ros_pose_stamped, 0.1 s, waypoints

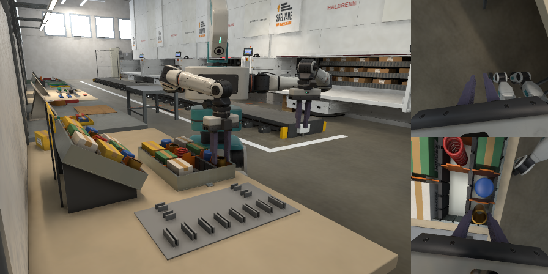R 578 -11 909, 0 1 -100, -49 87 1, 43. L 337 372 987, 0 0 -100, 12 -99 0, 24. Base. Camera 1594 -90 1259, -97 2 -25, 2 100 1
right_pose: {position: {x: 0.5781, y: -0.0115, z: 0.9088}, orientation: {x: 0.256, y: -0.967, z: -0.003, w: 0.001}}
right_gripper: {position: 0.0435}
left_pose: {position: {x: 0.3373, y: 0.3720, z: 0.9870}, orientation: {x: -0.998, y: -0.060, z: 0.000, w: 0.000}}
left_gripper: {position: 0.0240}
base: {forward: 0.0000, left: 0.0000, turn_left: 0.000}

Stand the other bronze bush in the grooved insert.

right_pose: {position: {x: 0.5779, y: -0.0114, z: 0.9092}, orientation: {x: 0.256, y: -0.967, z: 0.001, w: -0.003}}
right_gripper: {position: 0.0612}
left_pose: {position: {x: 0.3376, y: 0.3719, z: 0.9869}, orientation: {x: -0.998, y: -0.060, z: 0.000, w: 0.002}}
base: {forward: -0.0001, left: 0.0000, turn_left: 0.000}
